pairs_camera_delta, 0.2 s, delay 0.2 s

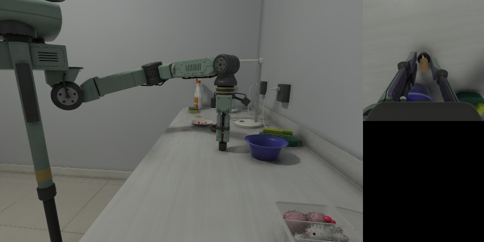R 151 51 728, 0 97 23, 28 -22 94, 28. Camera 275, 0 -97 -23

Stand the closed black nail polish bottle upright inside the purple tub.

position x=+0 y=+0 z=+0 rotation rx=-0.3 ry=-50.0 rz=-11.7
